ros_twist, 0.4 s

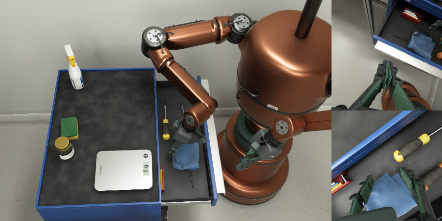R 564 -177 44, 12 -26 -96, -91 -42 0, 75. L 515 116 163, 36 -25 -90, -57 -82 0, 0. Camera 1183 295 1369, -45 -38 -81, -67 74 2

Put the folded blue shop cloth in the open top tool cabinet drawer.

right_twist: {linear: {x: 0.042, y: 0.017, z: 0.002}, angular: {x: 0.10, y: 0.06, z: 0.24}}
right_gripper: {position: 0.071}
left_twist: {linear: {x: 0.000, y: 0.000, z: 0.000}, angular: {x: 0.00, y: 0.00, z: 0.00}}
left_gripper: {position: 0.000}
